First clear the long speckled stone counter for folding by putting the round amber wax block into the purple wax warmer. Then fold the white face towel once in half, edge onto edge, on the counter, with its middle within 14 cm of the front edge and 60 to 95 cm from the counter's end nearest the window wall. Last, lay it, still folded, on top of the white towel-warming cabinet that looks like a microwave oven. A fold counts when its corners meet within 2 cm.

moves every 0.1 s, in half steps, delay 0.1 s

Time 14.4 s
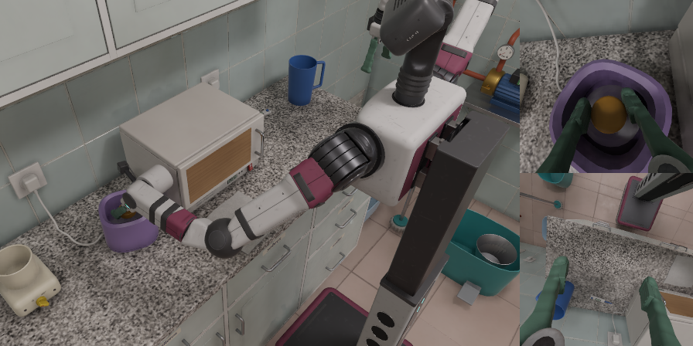C544 R589661537500600500434500425100e648598532 L410730452442576529545500589043e487688396

L502524499
hold
hold
hold
hold
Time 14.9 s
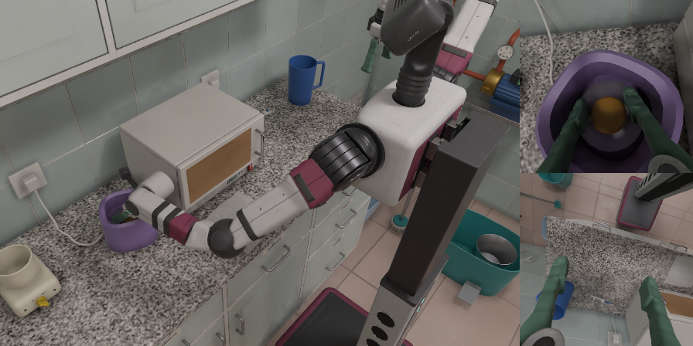C544 R589661537500600500434500425100e648598532 L411734452443577529545500589053e488690397

hold
hold
L502476499
L506450498
L519432486499500498500
L534432473499502496500
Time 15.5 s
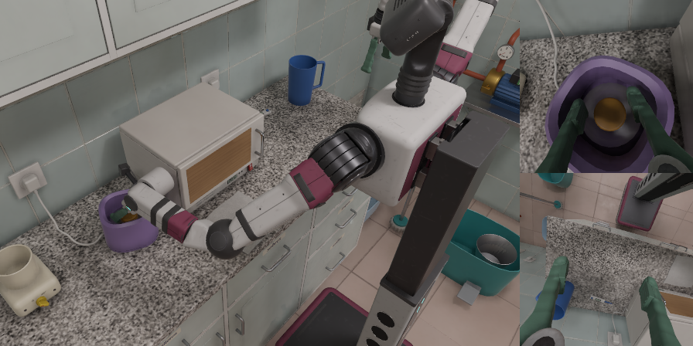C544 R589661537500600500434500425100e648598532 L411729452442576529545500589057e487689395

L550470458497514488500
L560516451496530480500
L563530460500542479500
L561522474506546484503
L556510483510546491500
